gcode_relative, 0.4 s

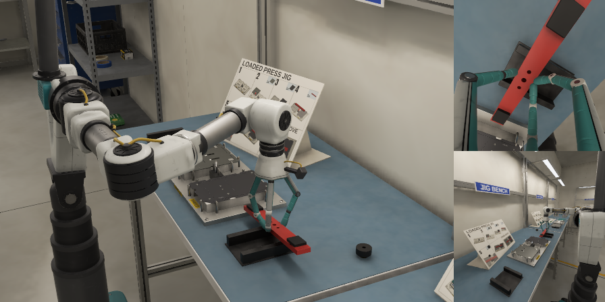R 431 -507 909, -1 0 -100, -100 0 1, 26, tips 0 -31 199, 6 12 195, -5 12 195. Base. Camera -158 -1678 1693, 34 85 -40, 92 -39 -3

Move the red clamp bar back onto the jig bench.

G91 G1 X0.8 Y2.1 Z-5.0 A-0.1 B-0.4 C0.0 S10.6
